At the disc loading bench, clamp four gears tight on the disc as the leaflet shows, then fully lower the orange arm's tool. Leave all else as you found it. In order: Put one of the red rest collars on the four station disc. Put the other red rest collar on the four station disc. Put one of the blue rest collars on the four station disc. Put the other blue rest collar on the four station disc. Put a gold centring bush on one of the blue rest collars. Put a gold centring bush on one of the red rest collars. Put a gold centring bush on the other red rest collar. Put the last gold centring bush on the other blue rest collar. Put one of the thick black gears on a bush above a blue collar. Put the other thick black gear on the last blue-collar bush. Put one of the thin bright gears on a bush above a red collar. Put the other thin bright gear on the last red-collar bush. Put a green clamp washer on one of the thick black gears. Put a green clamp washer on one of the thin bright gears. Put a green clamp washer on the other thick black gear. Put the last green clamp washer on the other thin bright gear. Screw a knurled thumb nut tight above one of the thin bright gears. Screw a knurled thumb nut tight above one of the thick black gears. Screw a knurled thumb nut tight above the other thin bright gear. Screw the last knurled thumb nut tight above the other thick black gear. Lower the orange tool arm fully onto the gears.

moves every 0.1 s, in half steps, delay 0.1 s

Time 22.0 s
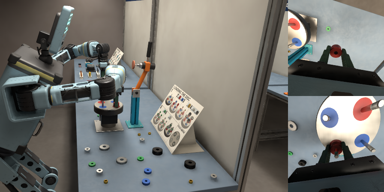C519 R462640613500600500473500596035e456589536 L432618674500600500473500596035e367579713

R500502498
R500504498e500494500
R500504498
R500502498
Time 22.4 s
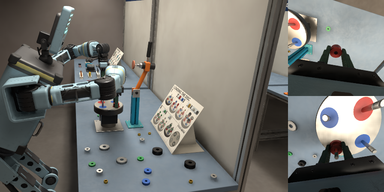C519 R462641613500600500473500596035e456589536 L432619674500600500473500596035e367580713

R500504500
R500506500 L500500500
hold
R500500500
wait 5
R500500500500500500517
